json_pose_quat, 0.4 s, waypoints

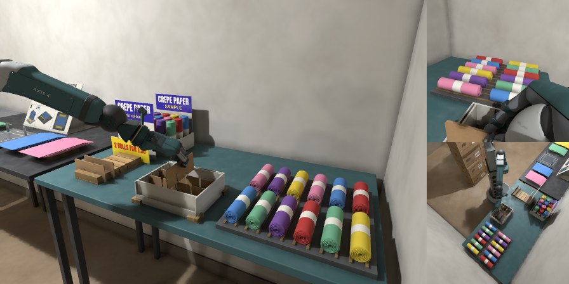R -149 -728 108, 30 -52 -80, -83 -56 5, 0, tips 15 41 124, 22 52 125, 5 54 125. Base. Camera -887 -485 432, 85 -41 -32, -43 -90 0
{"arm": {"position": [-0.149, -0.728, 0.108], "rotation": [0.172, 0.841, -0.437, 0.270], "gripper": 0.000, "thumb": [0.015, 0.041, 0.124], "index": [0.022, 0.052, 0.125], "middle": [0.005, 0.054, 0.125]}, "base": [0.000, 0.000, 0.000]}

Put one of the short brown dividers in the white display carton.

{"arm": {"position": [-0.149, -0.728, 0.098], "rotation": [0.173, 0.840, -0.438, 0.269], "thumb": [0.017, 0.059, 0.116], "index": [0.020, 0.040, 0.119], "middle": [0.004, 0.048, 0.121]}, "base": [0.000, 0.000, -0.001]}
